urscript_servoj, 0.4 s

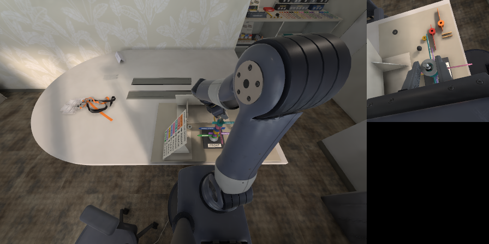R joints -13 20 108 -43 67 -58, 403 -64 309, 3 -63 -77, -100 -6 1, 32. Torso joints 545. Base. Head 0 56. Camera 12 154 818, 56 0 -83, 0 -100 0
servoj([-0.2257, 0.3514, 1.8816, -0.7458, 1.1696, -1.0167])
rq_move(180)
set_torso([0.545])
set_base([0.000, 0.000, 0.0000])
set_head([-0.0015, 0.9790])

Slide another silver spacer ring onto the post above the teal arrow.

servoj([-0.2257, 0.3746, 1.8935, -0.7562, 1.1433, -0.9905])
rq_move(252)
